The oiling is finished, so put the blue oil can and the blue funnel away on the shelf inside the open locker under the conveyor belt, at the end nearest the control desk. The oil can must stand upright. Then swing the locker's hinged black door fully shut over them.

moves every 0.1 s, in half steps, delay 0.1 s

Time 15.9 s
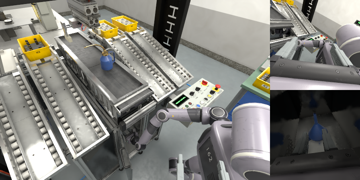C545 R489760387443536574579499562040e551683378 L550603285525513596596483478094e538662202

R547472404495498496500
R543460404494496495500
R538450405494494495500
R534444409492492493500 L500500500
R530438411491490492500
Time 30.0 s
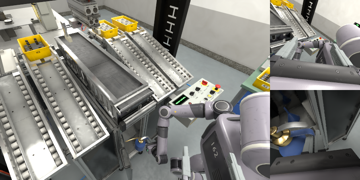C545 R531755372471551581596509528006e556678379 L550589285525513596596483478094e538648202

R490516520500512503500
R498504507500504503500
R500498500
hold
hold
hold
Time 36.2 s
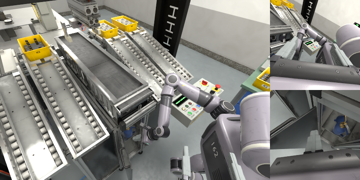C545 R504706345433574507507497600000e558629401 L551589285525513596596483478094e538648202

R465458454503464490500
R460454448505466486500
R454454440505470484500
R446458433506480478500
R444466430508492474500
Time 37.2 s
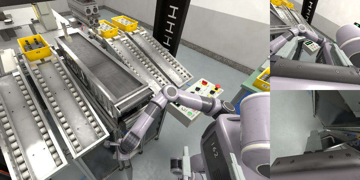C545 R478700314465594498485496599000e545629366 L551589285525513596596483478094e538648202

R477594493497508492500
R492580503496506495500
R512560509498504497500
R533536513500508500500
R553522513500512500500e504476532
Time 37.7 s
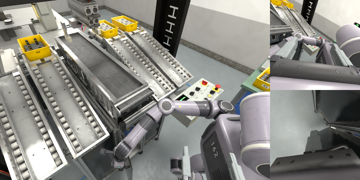C545 R479719314470595497491500600000e543641362 L550589285525513596596483478094e538648202

R569508515500518500500e504460532
R582504518500526500500
R591502531500532500500
R594502544499536498500
R589502560499536498500
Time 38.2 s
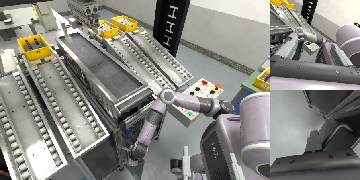C545 R501720321471596504515500599000e546629373 L551589285525513596596483478094e538648202

R581502574500534500500e521482564
R566500580503530508500e524494567
R551498580507528515500e525512569
R537498575510524520500e522520559
R525500569510522520500e520526550
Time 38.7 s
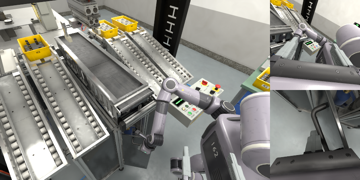C545 R518719341464592516541500591000e552629391 L550589285525513596596483478094e538648202

R516498561512520519500e516526538
R512498559511518517500e517520535
R507496555509516516500e517520532
R503498553511514514500e516528528
R498500547510512513500
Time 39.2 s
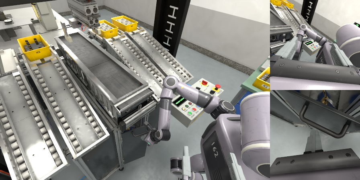C545 R520719357454583531556500583000e557635400 L551589285525513596596483478094e538648202

R497498542508512511500
R496498538507510510500
R497498532506508508500
R498498527505506506500
R496498521506506505500
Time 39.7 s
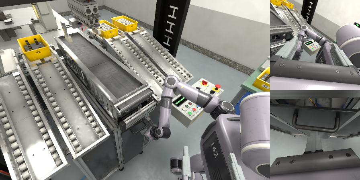C545 R519718366450577539562500578000e559637404 L551589285525513596596483478094e538648202

R496500518505504504500
R497500512502504503500
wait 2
R498498504
hold
R501498502
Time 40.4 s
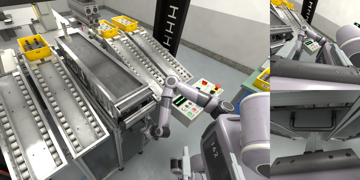C545 R518718369450575542564500576000e560637404 L551589285525513596596483478094e538648202

R508492491
R520484477501500502540e489490486
R528476461500500500540
R533474455500500500540
R536472455500500500540
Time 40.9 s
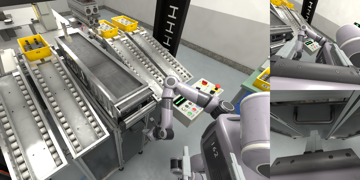C545 R524714362449575543565500576025e557636400 L551589285525513596596483478094e538648202

R534472459500500500540
R526476465500500500530
R519482473
R510490487
hold
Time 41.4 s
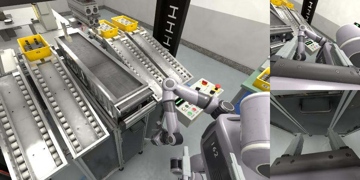C545 R531708354449575543564500576070e554635395 L551589285525513596596483478094e538648202

R500500500
hold
hold
hold
hold
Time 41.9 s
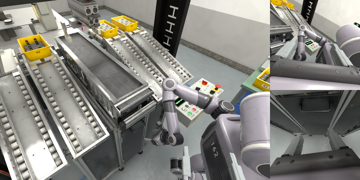C545 R531708354449575543564500576070e554635395 L551589285525513596596483478094e538648202

hold
hold
hold
hold
hold
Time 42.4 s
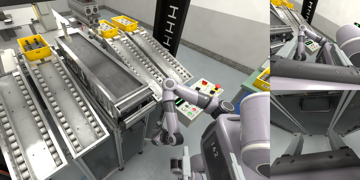C545 R531708354449575543564500576070e554635395 L551589285525513596596483478094e538648202

done
